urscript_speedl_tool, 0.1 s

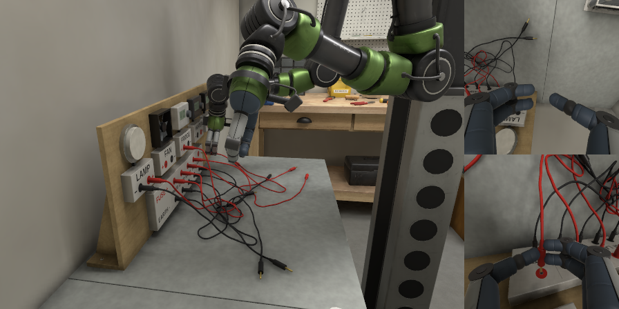R -78 355 1027, -15 96 -25, -5 -26 -96, 4, tips 0 -11 127, 12 11 130, -12 10 130. L -1 177 494, -22 97 4, -18 0 -98, 20, tips 0 19 129, 12 -18 130, -12 -18 130. Base. Camera 1252, -1 33 95, 100 2 0

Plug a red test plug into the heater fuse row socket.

speedl(in_tool([-0.019, 0.004, 0.011, 0.00, 0.00, 0.00]), a=5) # right
rq_move(255) # right
set_thumb([0.000, 0.000, 0.000]) # right
set_index([0.000, 0.000, 0.000]) # right
set_middle([0.000, 0.000, 0.000]) # right
speedl(in_tool([0.000, 0.000, 0.000, 0.00, 0.00, 0.00]), a=5) # left
rq_move(214) # left
set_thumb([0.000, 0.000, 0.000]) # left
set_index([0.000, 0.000, 0.000]) # left
set_middle([0.000, 0.000, 0.000]) # left
set_base([0.000, 0.000, 0.00])
